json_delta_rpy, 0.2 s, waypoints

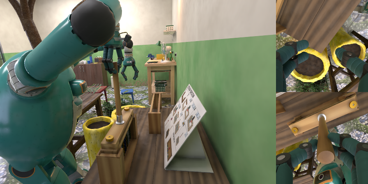R 334 -155 415, -2 -1 -100, -66 -75 2, 13, tips 0 -13 145, 12 17 146, -12 16 146. L 464 304 283, 0 -1 -100, -99 -16 0, 45, tips 0 32 145, 12 -30 147, -12 -31 147. Base. Camera 290 -819 504, 19 94 -28, 98 -21 -6

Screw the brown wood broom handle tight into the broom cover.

{"right": {"position": {"x": -0.2, "y": -0.1, "z": -1.3}, "rotation": {"roll": -0.6, "pitch": 0.3, "yaw": -0.7}, "grip": 0.00, "thumb": {"thumb_x": 0.0, "thumb_y": 22.1, "thumb_z": -11.0}, "index": {"index_x": 0.0, "index_y": -20.2, "index_z": -8.4}, "middle": {"middle_x": 0.0, "middle_y": -19.8, "middle_z": -7.9}}, "left": {"position": {"x": -0.2, "y": -0.1, "z": -0.4}, "grip": 0.37, "thumb": {"thumb_x": 0.0, "thumb_y": 0.4, "thumb_z": -0.1}, "index": {"index_x": 0.0, "index_y": -0.7, "index_z": -0.1}, "middle": {"middle_x": 0.0, "middle_y": -0.1, "middle_z": 0.0}}, "base": {"forward": 0.0, "left": 0.1, "turn_left": 0.0}}
